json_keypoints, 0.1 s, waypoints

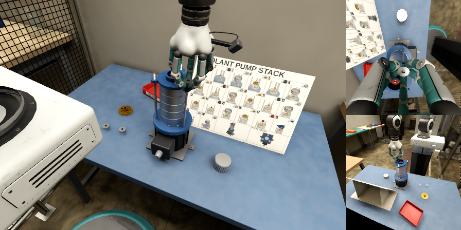R 437 -142 313, 0 1 -100, -61 80 0, 21, tips 0 -19 146, 18 -5 146, 11 15 146, -11 15 146, -18 -6 146. Base. Camera 34 -304 584, 66 33 -68, 48 -88 3
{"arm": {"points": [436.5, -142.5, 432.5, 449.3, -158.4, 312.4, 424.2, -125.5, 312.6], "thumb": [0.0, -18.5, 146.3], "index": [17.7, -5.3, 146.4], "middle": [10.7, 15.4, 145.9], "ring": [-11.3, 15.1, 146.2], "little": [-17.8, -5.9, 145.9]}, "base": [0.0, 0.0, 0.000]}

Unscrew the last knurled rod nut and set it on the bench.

{"arm": {"points": [436.7, -142.4, 432.6, 447.5, -150.2, 312.6, 425.4, -133.6, 312.7], "thumb": [0.0, -7.1, 140.0], "index": [-1.2, -1.1, 136.4], "middle": [1.0, 0.3, 135.8], "ring": [0.2, 1.0, 135.3], "little": [-0.8, 0.6, 135.8]}, "base": [0.0, 0.8, 0.000]}
